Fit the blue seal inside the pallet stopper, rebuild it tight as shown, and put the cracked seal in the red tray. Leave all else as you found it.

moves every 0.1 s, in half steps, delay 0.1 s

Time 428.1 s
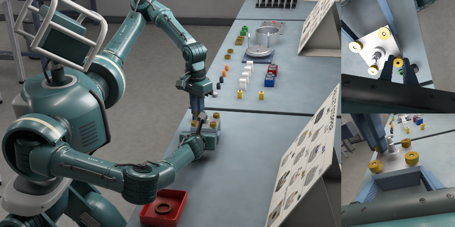C527 R514725656522529593597501477084e469692539 L508715670501600500455501589020e471640731

L502504501500616500500
L502504501500614500500
L502504501500616500500
L503504499500616500500e510528512
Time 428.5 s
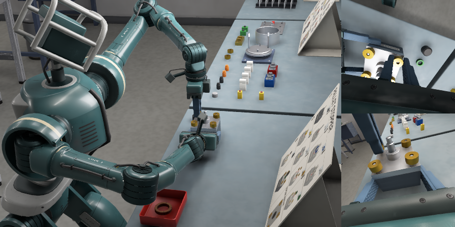C527 R514725656522529593597501477084e469692539 L509715670500600499539501592020e473645733

L501504498500614500500
L501504498500616500500
L501504498500616500500
L499504497499616502500
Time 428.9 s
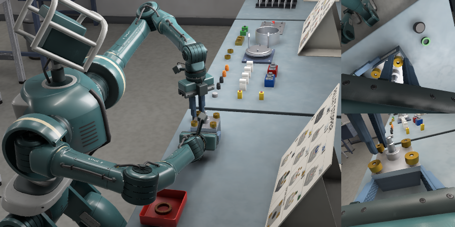C527 R514725655522529593597501477084e469692539 L510715671499600500596501529020e474650735

L499504497500616500500
L499504497500616500500e508520506
L498504499499614502500
L498504499499616502500
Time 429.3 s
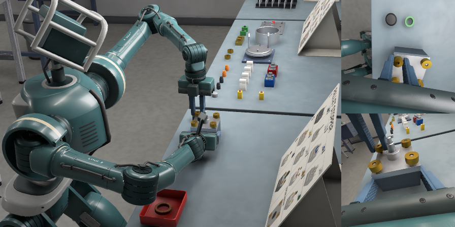C527 R514725655522529593597501477084e469692539 L510716670499600501584501446020e475653736

L498504499500616500500
L498502499500616500500
L498504499500616500500e505516503
L498504499500612500500
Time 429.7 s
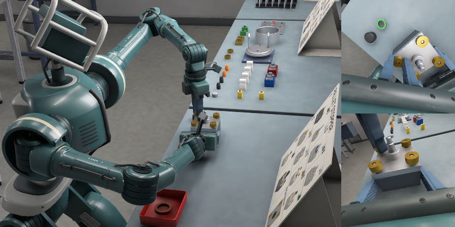C527 R514725655521529593597501477084e469692539 L510716669500600501512501401020e476655737

L497504501502592501500
L497504501502566501500
L497504501500536500500
hold
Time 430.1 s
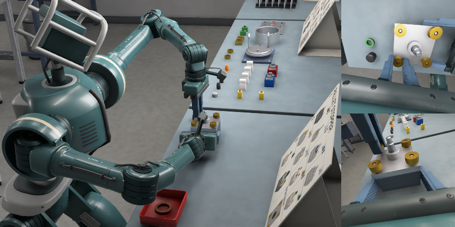C527 R514725655521529593597501477084e469692539 L510716668501600501454501411020e476656737

hold
L499504502502500501514
L499504502502500501508
hold
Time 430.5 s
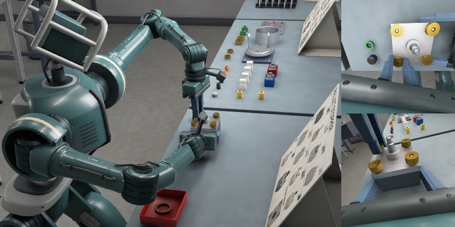C527 R514725655521529593597501477084e469692539 L510716669500600501452501412028e477656737

hold
L498498499500496500500
L498498499500476500500
L500500500500450500500e500502500
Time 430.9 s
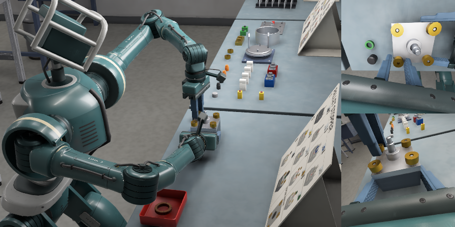C527 R514725655521529593597501477084e469692539 L509716669500600501455501411028e476656737

L500500500500422500500
L500500500500398500500
L501500498500388500500
L501500498500386500500e498492499
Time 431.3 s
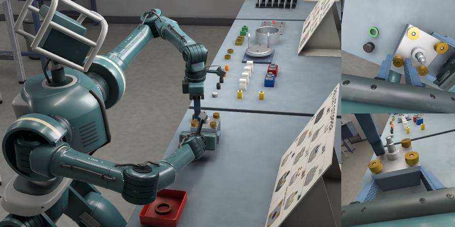C527 R514725655521529593597501477084e469692539 L510716669499600501518501402028e476654736

L502498501500384500500
L501500503500388500500
L500500500500388500500
L499500497500386500500e497488496
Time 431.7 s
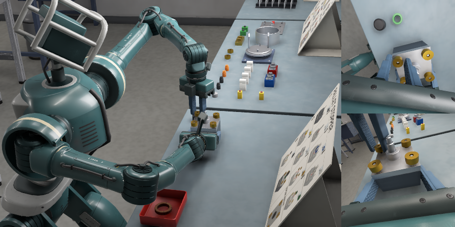C527 R514725655521529593597501477084e469692539 L510716670499600500587501450028e475652736

L498500499500386500500
L499500502500386500500
L500500500500386500500
L500500500500386500500e496486494
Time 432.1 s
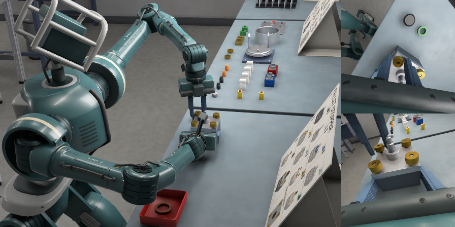C527 R514725655521529593597501477084e469692539 L510716670499600499594501535028e474648735

L500498500500386500500
L500500500500388500500
L500500500500388500500
L500500500500386500500
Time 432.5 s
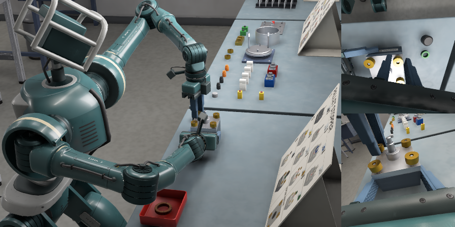C527 R514725655521529593597501477084e469692539 L509716670500600499534501594028e473644733

L498500499500386500500e494480490
L498500499500386500500
L500500500500386500500
L500500500500384500500
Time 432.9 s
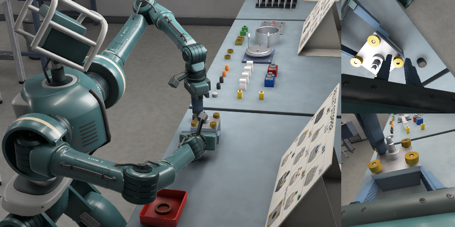C527 R514725655521529593597501477084e469692539 L508716670501600499449501586028e471639730

L500500500500386500500
L500498500500390500500
L500498500500412500500
L500500500500436500500
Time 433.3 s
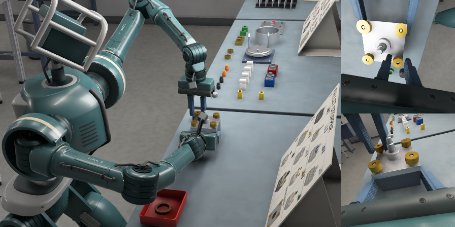C527 R514725655521529593597501477084e469692539 L508716669501600500402501520028e468632726

L500500500500466500500
L500500500500490500472
hold
L500500500500500500500
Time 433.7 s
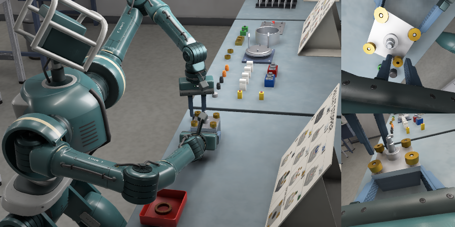C527 R514725655521529593597501477084e469692539 L509716669501600501400501498022e468631724

hold
L500500500500504500500
L500500500500524500500
L500500500500550500500
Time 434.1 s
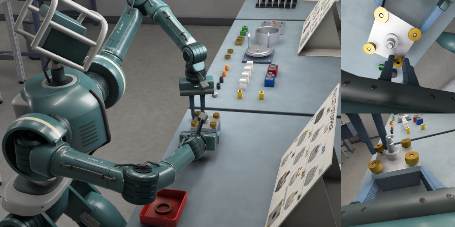C527 R514725655521529593597501477084e469692539 L509716669501600501400501502020e468631725

L500500500500580500500
L500500500500604500500
L500502500500612500500
L500502500500614500500
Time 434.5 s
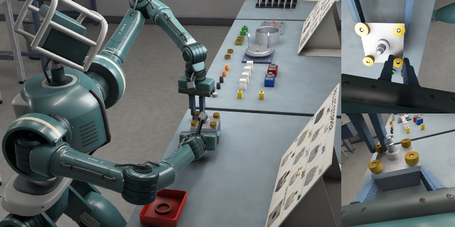C527 R514725655521529593597501477084e469692539 L508716669501600500422501562020e470637729

L500502500500614500500
L500502500500614500500
L500502500500614500500e510532516
L500502500499614502500
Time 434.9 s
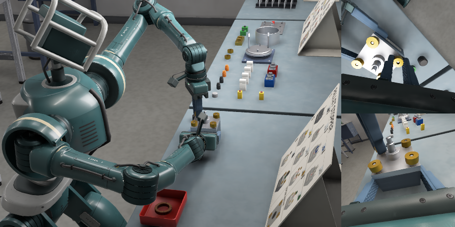C527 R514725655522529593597501477084e469692539 L508716670501600499497501600020e472644733

L500502500499614502500
L500502500500614500500
L500502500500614500500
L500502500500614500500
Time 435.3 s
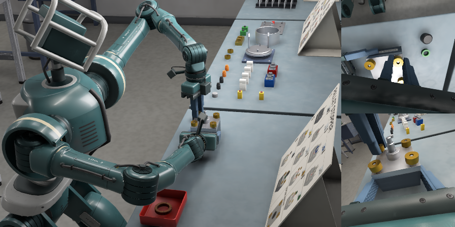C527 R514725655522529593597501477084e469692539 L509716670500600499575501566020e474648735

L500502500500614500500
L500502500500614500500e508522506
L500502500500614500500
L500502500500616500500
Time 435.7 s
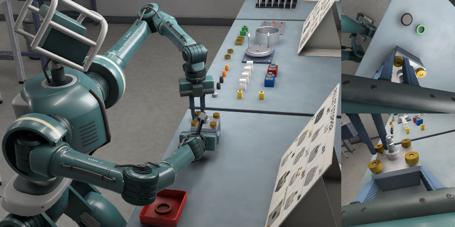C527 R514725655522529593597501477084e469693539 L510716670499600500599501486020e475652736

L500500500500616500500
L500500500500614500500
L500500500500614500500e505514503
L500500500500614500500
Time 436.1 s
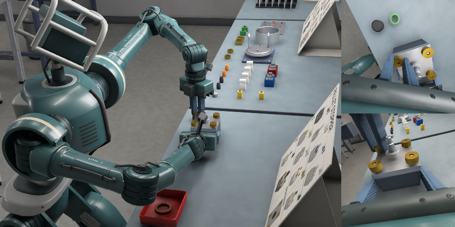C527 R514725655522529593597501477084e469692539 L510716669499600501552501415020e476654737

L500500500500612500500
L500500500500608500500
L500500500500592500500e504512502
L500500500500566500500
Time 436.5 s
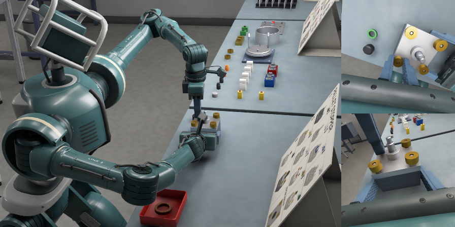C527 R514725655522529593597501477084e469692539 L510716669500600501472501404020e477657737

L499500502500534500500
hold
hold
L500500500500500500514
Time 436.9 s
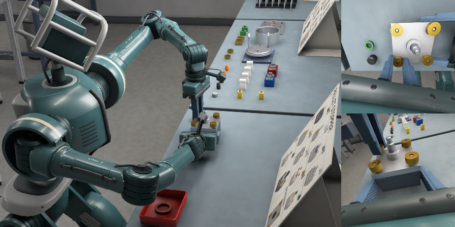C527 R514725655522529593597501477084e469692539 L510716669500600501452501413020e477657737

L500500500500500500508
hold
hold
L500500500500496500500
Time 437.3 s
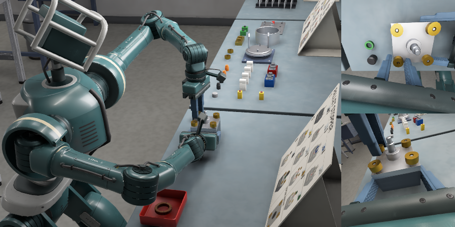C527 R514725655522529593597501477084e469693539 L510716669500600501451501413028e477657737

L500500500500476500500
L500500500500450500500
L500500500500420500500
L498500499500398500500e499494497
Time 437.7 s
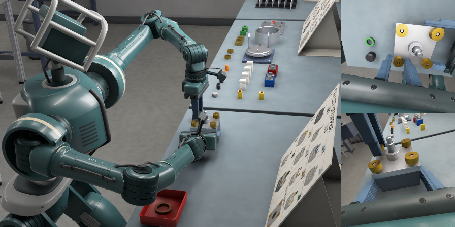C527 R514725655521529593597501477084e469692539 L510716669500600501477501403028e476656737

L498500499500388500500
L500500500500386500500
L500500500502386501500
L500500500500386500500e500490496
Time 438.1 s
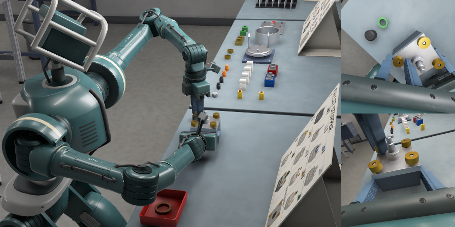C527 R514725655521529593597501477084e469692539 L510716669499600500557501418028e476653736

L501500498500384500500
L500500500500384500500
L500500500500386500500
L500500500500386500500e495492497
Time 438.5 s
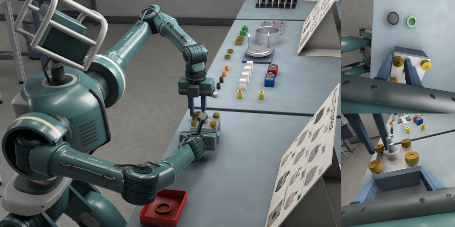C527 R514725655521529593597501477084e469692539 L510716670499600500600501492028e475650735

L500500500500386500500
L500500500500386500500
L500500500500388500500
L500498500500386500500
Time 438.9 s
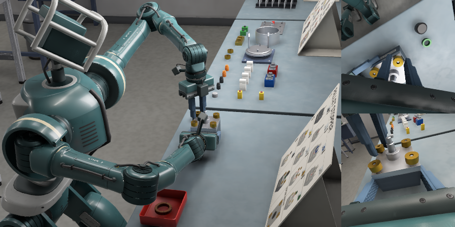C527 R514725655521529593597501477084e469692539 L509716670500600499570501571028e474647734

L500498500500384500500e494484495
L500500500500384500500
L500500500500388500500
L500500500500386500500
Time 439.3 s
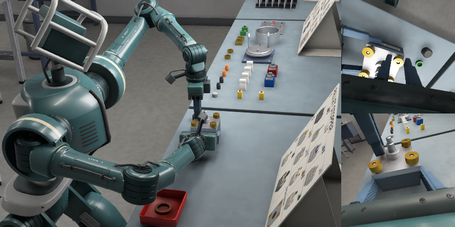C527 R514725655521529593597501477084e469692539 L509716670500600499491501600028e472642732

L500500500500386500500
L500500500500388500500
L500500500498386499500
L500498500500390500500e489474486
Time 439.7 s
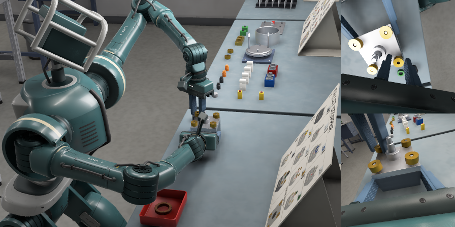C527 R514725655521529593597501477084e469692539 L508716669501600500418501557028e470636728

L498498499500410500500
L498500499500436500500
L500500500500466500500
L500500500500488500472
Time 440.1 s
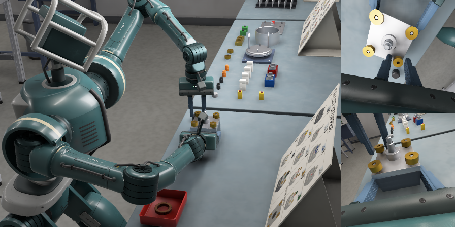C527 R514725655521529593597501477084e469692539 L508716669501600500400501500028e468632726

hold
hold
hold
hold
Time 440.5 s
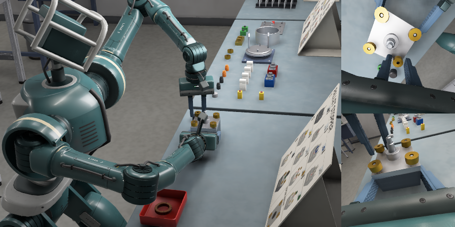C527 R514725655521529593597501477084e469692539 L509716669501600500400501498027e468632725

hold
L500500500500504500500
L500500500500526500500
L500500500500550500500
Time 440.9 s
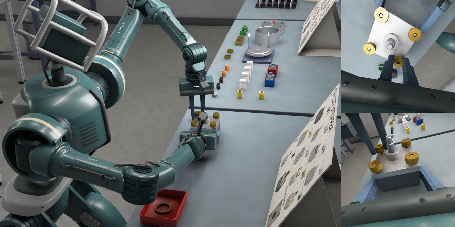C527 R514725655521529593597501477084e469692539 L509716669501600500400501502020e468633726

L500500500500580500500
L500500500500602500500
L500500500500610500500
L500500500500614500500
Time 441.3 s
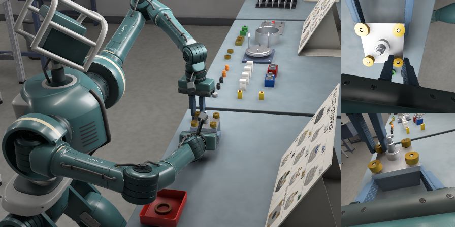C527 R514725655521529593597501477084e469692539 L508716669501600500421501562020e471638730

L500500500500616500500
L500500500500614500500
L500500500500614500500
L500500500500612500500
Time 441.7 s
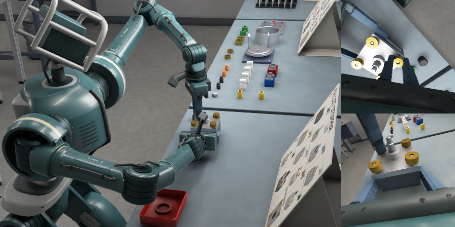C527 R514725655521529593597501477084e469692539 L508716670500600499497501600020e473644733

L500500500500614500500
L500500500500616500500e508526511
L500500500500614500500
L500500500500614500500
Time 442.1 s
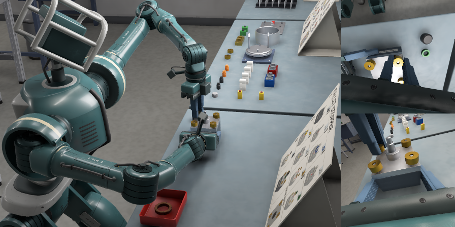C527 R514725655521529593597501477084e469692539 L509716671500600499575501566020e474649735

L500500500500614500500
L500500500500614500500
L500500500500616500500
L500500500500614500500e507518504
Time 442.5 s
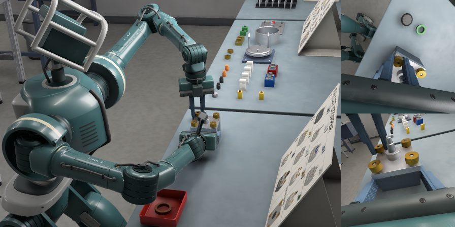C527 R514725655521529593597501477084e469692539 L510716670499600500599501485020e475652736

L500500500500614500500
L500500500500614500500
L500500500500614500500
L500500500500614500500e505514503
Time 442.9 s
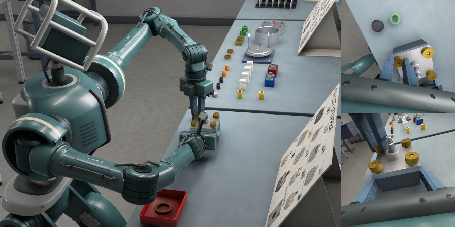C527 R514725655521529593597501477084e469692539 L510716669499600501552501415020e476654737

L500500500500614500500
L500500500500610500500
L500500500500590500500
L500500500500564500500
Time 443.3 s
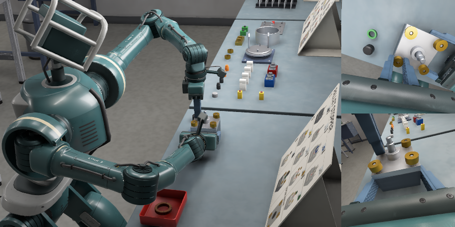C527 R514725655521529593597501477084e469692539 L510716669500600501472501404020e476656737

L500500500500534500500
L500500500500512500500
hold
hold
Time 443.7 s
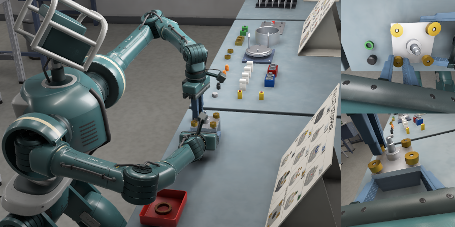C527 R514725655521529593597501477084e469692539 L510716669500600501451501413020e477657737

L500500500500500500515
L500500500500500500508
hold
hold
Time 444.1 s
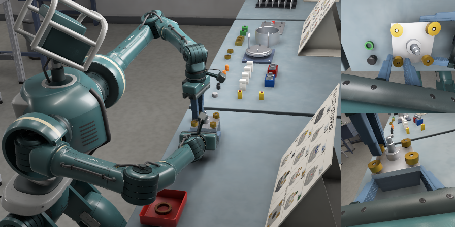C527 R514725655521529593597501477084e469692539 L510716669500600501451501413028e477657737

L500500500500494500500e502506501
L500500500500474500500
L500500500500450500500
L500500500500422500500
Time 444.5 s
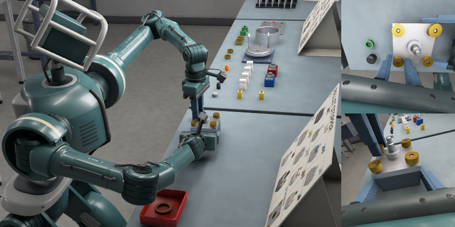C527 R514725655521529593597501477084e469692539 L510716669500600501464501407028e477657737

L500500500500398500500
L498500499500388500500e499492497
L499500497500386500500
L500502500500386500500
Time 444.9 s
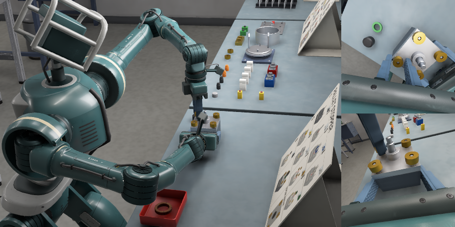C527 R514725655521529593597501477084e469692539 L510716669500600501539501408028e476654737

L500500500500386500500e497492496
L500500500500384500500
L499500502500386500500
L499500502500386500500
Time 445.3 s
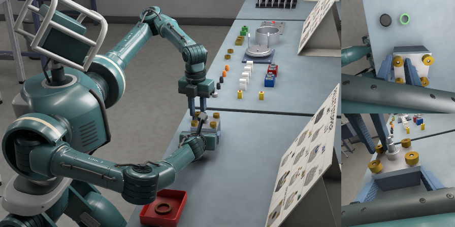C527 R514725655521529593597501477084e469692539 L510716670499600500596501471028e475652736

L500500500499386502500
L501498498499386502500e496488494
L500498500500386500500
L499500502500386500500
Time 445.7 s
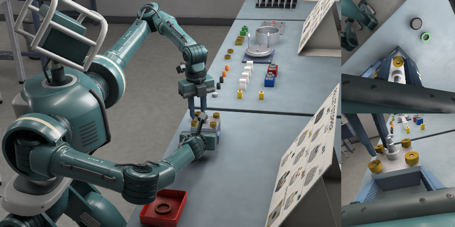C527 R514725655521529593597501477084e469692539 L509716670499600499584501554028e474649735

L500500500500386500500
L500500500500388500500e497484492
L500500500500386500500
L500500500500386500500
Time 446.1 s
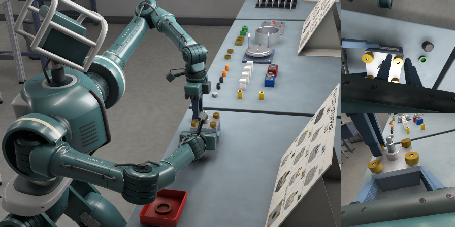C527 R514725655521529593597501477084e469692539 L509716670500600499512501599028e473644733

L500500500500388500500
L500500500500386500500
L500498500500384500500e491476487
L500498500500386500500
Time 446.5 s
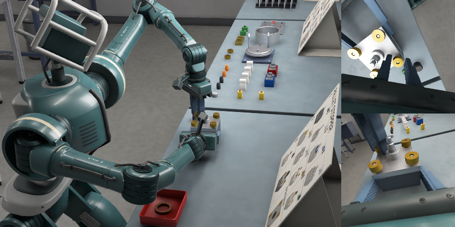C527 R514725655521529593597501477084e469692539 L508716670501600500432501573028e471638730

L500500500500390500500
L501500498500410500500
L501500498500436500500
L500500500500466500500
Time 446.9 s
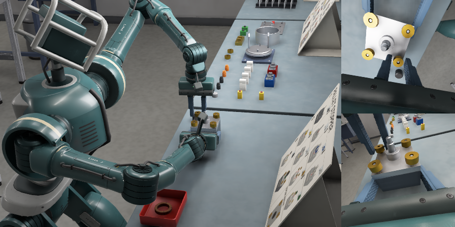C527 R514725655521529593597501477084e469692539 L509716669501600500400501508028e469633726

L500500500500490500472
hold
hold
hold
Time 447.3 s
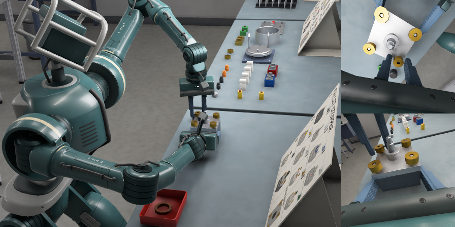C527 R514725655521529593597501477084e469692539 L509716669501600500400501498028e469632726

hold
hold
hold
hold
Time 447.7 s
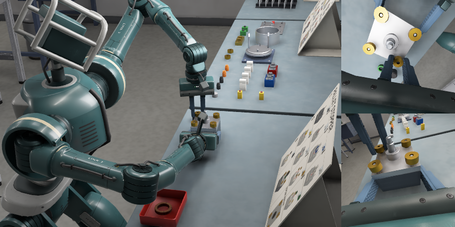C527 R514725655521529593597501477084e469692539 L509716669500600500400500498020e469633726

L500498500501504498500
L500500500501524498500
L500500500500550500500
L500500500498580499500
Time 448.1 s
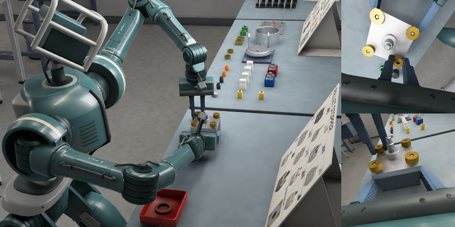C527 R514725655522529593597501477084e469692539 L508716669501600501402501518020e469634727

L500500500498602499500
L500500500500612500500
L500498500500614500500
L500498500500614500500
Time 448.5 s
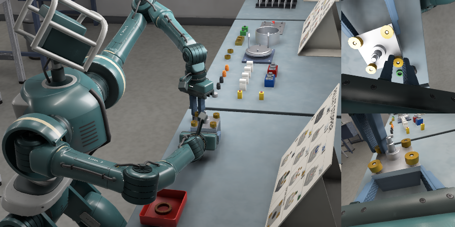C527 R514725655522529593597501477084e469692539 L508716670501600499446501584020e471640731

L500498500500614500500
L500498500500614500500
L500498500500614500500e509528513
L500500500500612500500
